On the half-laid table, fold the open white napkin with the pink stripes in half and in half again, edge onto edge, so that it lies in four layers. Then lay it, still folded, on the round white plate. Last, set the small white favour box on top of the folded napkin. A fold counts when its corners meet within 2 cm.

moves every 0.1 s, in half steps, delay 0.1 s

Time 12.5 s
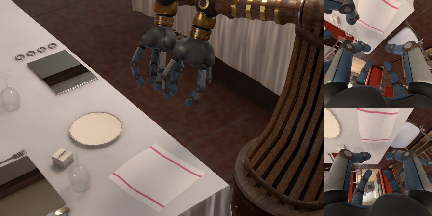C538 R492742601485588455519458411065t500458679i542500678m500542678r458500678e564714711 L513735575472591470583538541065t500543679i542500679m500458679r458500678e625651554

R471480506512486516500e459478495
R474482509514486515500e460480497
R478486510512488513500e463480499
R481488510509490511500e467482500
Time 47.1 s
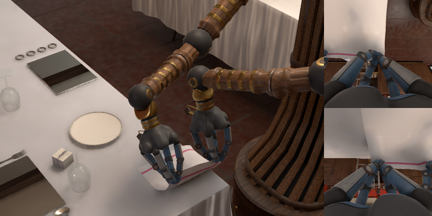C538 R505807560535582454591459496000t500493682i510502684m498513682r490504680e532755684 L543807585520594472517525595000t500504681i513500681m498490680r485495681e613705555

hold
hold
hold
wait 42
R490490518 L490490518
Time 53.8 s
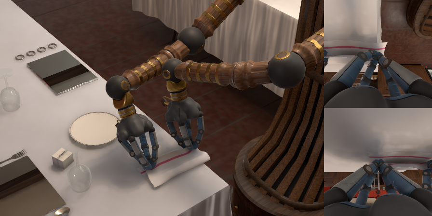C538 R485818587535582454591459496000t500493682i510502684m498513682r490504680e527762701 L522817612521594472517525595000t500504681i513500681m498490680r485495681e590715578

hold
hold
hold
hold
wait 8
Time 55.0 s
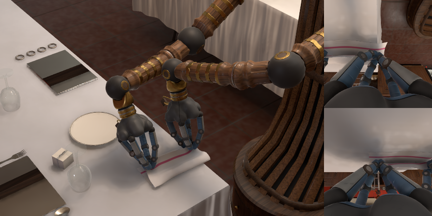C538 R485818587535582454591459496000t500493682i510502684m498513682r490504680e527762701 L522817612521594472517525595000t500504681i513499681m498490680r485495681e590715579

hold
hold
hold
hold
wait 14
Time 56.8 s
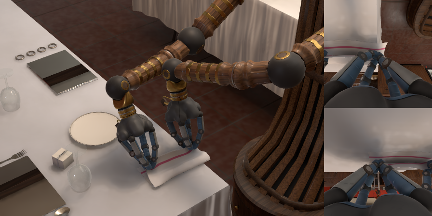C538 R485818587535582454591459496000t500493682i510502684m498513682r490504680e527762701 L522817612521594472517525595000t500504681i513500681m498490680r485495681e590715579

hold
hold
hold
hold
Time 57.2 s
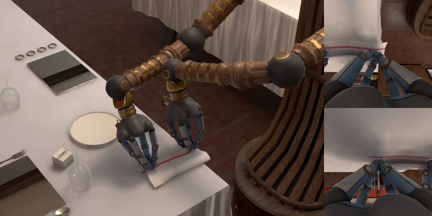C538 R485818587535582454591459496000t500493682i510502684m498513682r490504680e527762701 L522817612521594472517525595000t500504681i513500681m498490680r485495681e590715579

hold
hold
hold
hold
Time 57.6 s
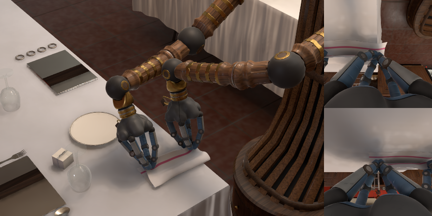C538 R485818587535582454591459496000t500493682i510502684m498513682r490504680e527762701 L522817612521594472517525595000t500504681i513500681m498490680r485495681e590715579

hold
hold
hold
hold
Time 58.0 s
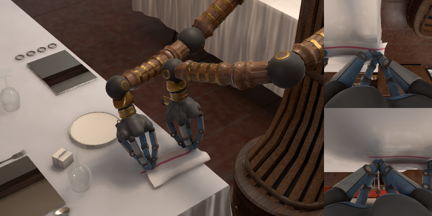C538 R485818587535582454591459496000t500493682i510502684m498513682r490504680e527762701 L522817612521594472517525595000t500504681i513500681m498490680r485495681e590715579

hold
hold
hold
hold
hold
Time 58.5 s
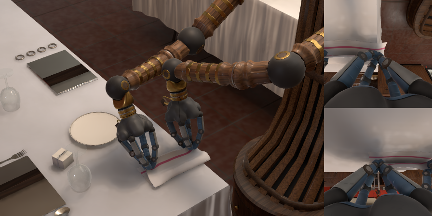C538 R485818587535582454591459496000t500493682i510502684m498513682r490504680e527762701 L522817612521594472517525595000t500504681i513500681m498490680r485495681e590715579

hold
hold
hold
hold
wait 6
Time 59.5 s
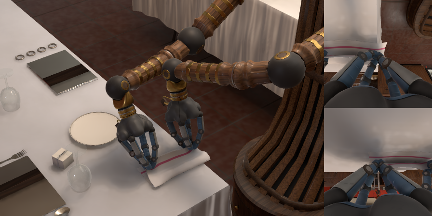C538 R485818587535582454591459496000t500493682i510502684m498513682r490504680e527762701 L522817612521594472517525595000t500504681i513500681m498490680r485495681e590715579

hold
hold
hold
hold
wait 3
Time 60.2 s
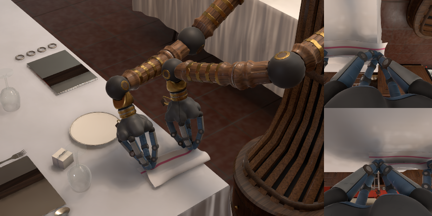C538 R485818587535582454591459496000t500493682i510502684m498513682r490504680e527762701 L522817612521594472517525595000t500504681i513500681m498490680r485495681e590715579

hold
Rt500528483i459498474m502465475r533496476 Lt500474484i464500474m502534475r535504475
Rt500516490i476498487m502479486r519496486 Lt500486491i478500485m502519486r522504484
Rt500494497i500498496m502499493r499496495 Lt500506497i502500496m502494498r502504494
Rt500484498i514498496m502511498r487496499 Lt500518499i515501501m502486499r491504499
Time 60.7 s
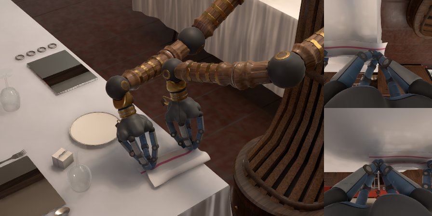C538 R485818587535582454591459496001t500493682i510502684m498514682r489504680e527762701 L522817612521594472517525595000t500504681i513499681m498490680r485495681e590715579

Rt500483498i511499494m502512498r485496500 Lt500520499i513500499m502483500r490505499
Rt500485499i522500499m501514501r486498502 Lt500520500i509500499r490503501
Rt500495498i509500499m500505500r494500501 Lt500506499m500495500r496501500
Rt500500499i504500500r499500500 Li500500499
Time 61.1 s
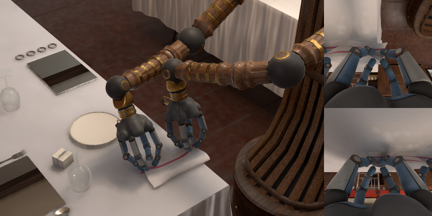C538 R485818587535582454591459496029t500475680i522500678m500524678r476499678e527762701 L522817612521594472517525595030t500525680i525500679m500475679r476500678e590715579

Ri499500500m499500500
Rt500504499i495500498m500496498r505500498 Lm500501500
Rt500507496i490500495m500490495r510500495 Lt500499500
Rt500509496i487500494m500487494r513500494
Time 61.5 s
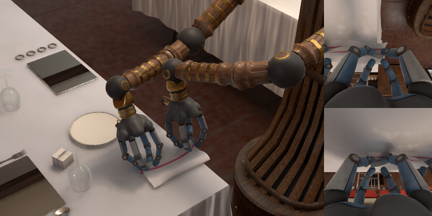C538 R485818587535582454591459496028t500477678i524500678m500524678r476500678e527762701 L522817612521594472517525595031t500525679i525500678m500475679r475500678e590715579

Rt500505497i492500496m500492496r508500496
Rt500502500i497500499m500497499r503500499
Rt500499501i501500501m500502501r498500501
Rt500497502i504500503m500504503r496500503
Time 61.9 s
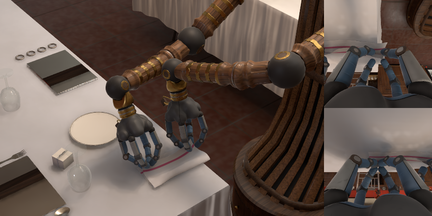C538 R485818587535582454591459496012t500483675i515500673m500515673r486500673e527762701 L522817612521594472517525595030t500525679i525500678m500475679r475500678e590715579

Rt500497502i504500503m500505503r495500503e506496484
Rt500497502i505500503m500505503r496500503e514502475
R503498500t500494502i507500503m500507503r493500503e518502473
Re517500472
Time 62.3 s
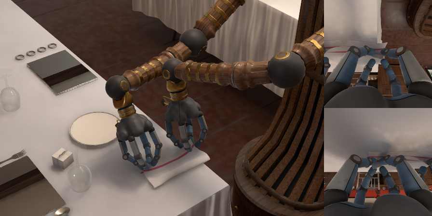C538 R485817587535582454591459497021t500480677i520500677m500520677r481500677e529763699 L522817612521594472517525595030t500525679i525500678m500475679r475500678e590715579

R503498500
hold
hold
hold
hold
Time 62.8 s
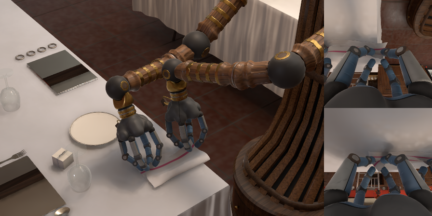C538 R485818587535582454591459496030t500475678i524500678m500524678r476500678e532764696 L522817612521594472517525595030t500525679i525500678m500475679r475500678e590715578

hold
Re505494486
Re510496480
hold
R502496504t500494500i507500500m500507500r493500500e502494489 L499496504
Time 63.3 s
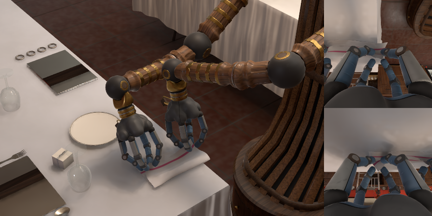C538 R485817587535582454591459496030t500475678i524500678m500525678r476500678e534765695 L522817612521594472517525595030t500525679i525500678m500475679r475500678e590715578

R495490512t500488500i512500500m500512500r487500500e496494496 L495490512
R490482518t500484500i517500500m500517500r483500500e489492503 L490482518
R486472522e486488506 L487474521
R491460519 L492462515500502500500
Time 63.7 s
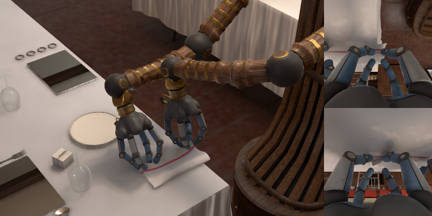C538 R483816589535582454591459496051t500464678i535500678m500535678r465500678e534765695 L521815614521594472517525595030t500525679i525500678m500475679r475500678e589714580

R499448513499502499500m500503501 L500448503500504500500
R509446514497512497500 L517444481499514499500
R520456523494524498500 L540450455496532499500e533460451
R530468532490532496500 L556460434496544499500e553452432
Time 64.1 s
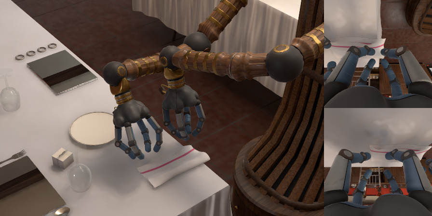C538 R482806593533581451591459493065t500458678i542500679m500543679r458500678e534767698 L521805614519594470522525594030t500525679i525500678m500475679r475500678e589709578

R535474536488538495500 L565464421496552499500e562446427
R536478540487542494500 L567468415494556498500e575448425
R539480540487542494500 L570470415493556496500e582450429
R549488538486542495500e596564543 L567478418487552499500e580450440
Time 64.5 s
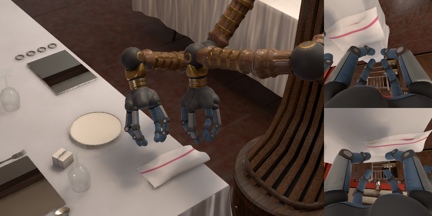C538 R488799600519576437584455471065t500458678i542500679m500543679r458500678e548783709 L533797597506592462556529577030t500525679i525500678m500475679r475500678e604696561

R562502536486544498500 L563488423482548502500e571452453
R570512533486544501500 L562496427476544506500e567458461
R574514531485544502500 L561498428474542509500e569464465
R578518529485544502500 L560502430474540509500e569470468
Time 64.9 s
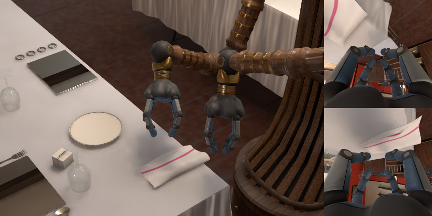C538 R500798608497568427570450450065t500458678i542500679m500543679r458500678e572797721 L547794579487586451580538546030t500525679i525500678m500475679r475500678e622685549

R580518531485544502500 L561502428474540509500e572470470
R580518531485544502500 L561502428472542510500e575472473
R578528524485544505500 L557504436474540511500e594498466
R577536515482544508500 L551502443475538513500e620532462
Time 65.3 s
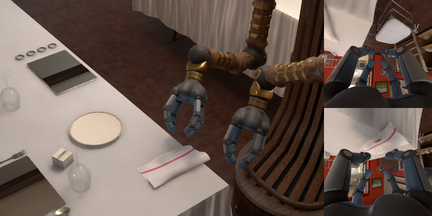C538 R516802615471560426551444435065t500458678i543500679m500543679r458500678e599804738 L560794563464573442586550509030t500525679i525500678m500475679r475500678e638678543

R568542507484540509500 L540502455480532514500e623548467
R558544501485534511500 L529502467485526514500e611544478
R549546499487530512500 L523502475488522513500e603544487
R544548496487528512500 L519502479489518512500e599546491
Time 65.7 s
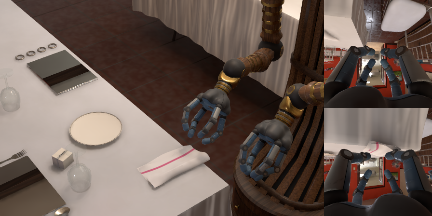C538 R529810617446549432534439428065t500458678i543500679m500543679r458500678e618803752 L568794552443560444580557480030t500525679i525500678m500475679r475500678e664685536

R535552494488526511500 L516500482491516510500e591544498
R529552491489524512500e524498492 L515500484491514510500e579538501
R512548489491518510500e512500484 L508500491e555532504
R500536492493510507500 L503498497e533522502
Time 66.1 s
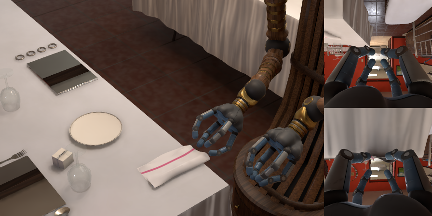C538 R537821616429538441525435428065t500458678i543500679m500543679r458500678e625803754 L572795548432551447572560466030t500525679i525500678m500475679r475500678e683693535

R494522498497506503500 L499500501
hold
hold
hold
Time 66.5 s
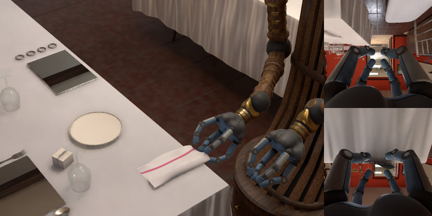C538 R536826614425534444523434429065t500458678i543500679m500543679r458500678e625803752 L572795547431550448571561465030t500525679i525500678m500475679r475500678e687696536

hold
hold
R499500501
R497502503 L499498504
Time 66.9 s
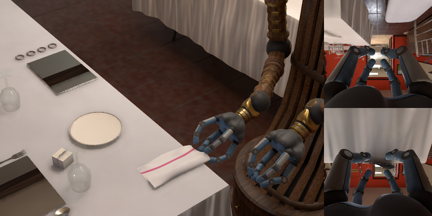C538 R536826614425534444523434429065t500458678i543500679m500543679r458500678e625803752 L572795547431550448571561465030t500525679i525500678m500475679r475500678e687696536

hold
R500498503
hold
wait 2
R497494497
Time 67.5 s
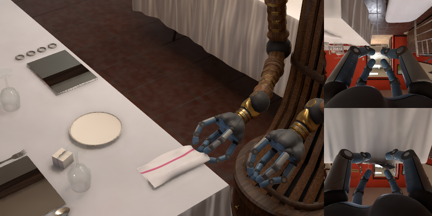C538 R536826614425534444523434429065t500458678i543500679m500543679r458500678e625803752 L572795548431550448571561465030t500525679i525500678m500475679r475500678e687696536

R492490491
R482490481
R472494478
R470496479
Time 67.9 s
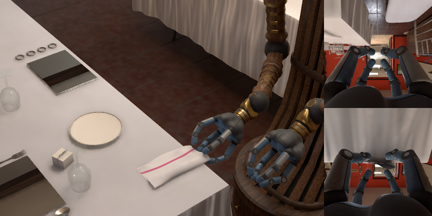C538 R534825612425534444523434429065t500458678i543500679m500543679r458500678e622803749 L572795548431550448571561465030t500525679i525500678m500475679r475500678e687696536

R478498486
R490496494
R497498500
hold
